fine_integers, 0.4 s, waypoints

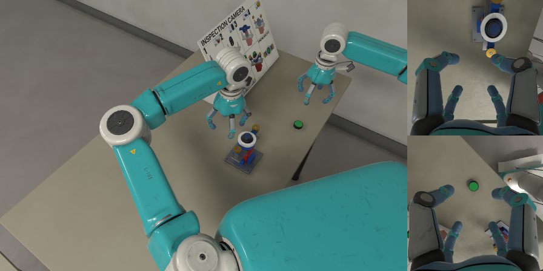R 506 -262 166, 0 0 -100, -55 83 0, 79, tips 0 -49 123, 42 0 123, 0 43 123, -42 0 123. L 434 68 207, 0 0 -100, -15 -99 0, 67, tips 0 40 123, 40 0 123, 0 -41 124, -40 0 123. Camera -109 305 897, 60 -18 -78, -29 -96 0
50605,-26178,16643,9100,-30068,-28,7891,0,-4920,12347,4186,0,12327,0,4311,12343,-4165,0,12312,43447,6808,20717,31304,-2318,28,6740,0,4022,12319,4027,0,12350,0,-4058,12358,-4014,0,12326

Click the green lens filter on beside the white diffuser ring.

50991,-25345,13031,9229,-30020,-39,5250,0,-3279,12349,3032,0,12328,0,3104,12344,-3064,0,12313,43405,13839,21359,31328,-2316,13,6763,0,3996,12323,4061,0,12354,0,-4058,12358,-4048,0,12329
